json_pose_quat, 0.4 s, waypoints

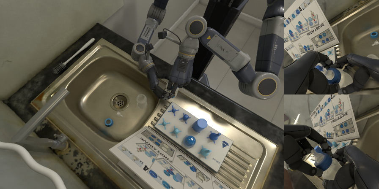R 443 79 212, -36 90 -25, 93 37 1, 47, tips 16 16 124, 21 77 125, 4 78 125, -12 80 121, -28 75 109. L 446 73 251, 0 0 -100, -92 -39 0, 37, tips 14 -20 124, 23 -71 125, 6 -73 125, -10 -43 56, -22 -41 51. Base. Camera 748 197 835, -28 -30 -91, -66 75 -4
{"right": {"position": [0.443, 0.079, 0.212], "rotation": [0.504, -0.442, -0.657, -0.345], "gripper": 0.047, "thumb": [0.016, 0.016, 0.124], "index": [0.021, 0.077, 0.125], "middle": [0.004, 0.078, 0.125], "ring": [-0.012, 0.080, 0.121], "little": [-0.028, 0.075, 0.109]}, "left": {"position": [0.446, 0.073, 0.251], "rotation": [0.001, 0.833, -0.553, 0.003], "gripper": 0.037, "thumb": [0.014, -0.020, 0.124], "index": [0.023, -0.071, 0.125], "middle": [0.006, -0.073, 0.125], "ring": [-0.010, -0.043, 0.056], "little": [-0.022, -0.041, 0.051]}, "base": [0.000, 0.000, 0.000]}

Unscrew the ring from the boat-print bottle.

{"right": {"position": [0.443, 0.081, 0.211], "rotation": [0.505, -0.443, -0.656, -0.343], "gripper": 0.032, "thumb": [0.016, 0.041, 0.118], "index": [0.021, 0.063, 0.123], "middle": [0.004, 0.069, 0.123], "ring": [-0.012, 0.078, 0.121], "little": [-0.027, 0.073, 0.109]}, "left": {"position": [0.445, 0.078, 0.251], "rotation": [0.003, 0.872, -0.490, -0.001], "gripper": 0.021, "thumb": [0.017, -0.034, 0.121], "index": [0.022, -0.063, 0.123], "middle": [0.006, -0.065, 0.123], "little": [-0.021, -0.041, 0.051]}}
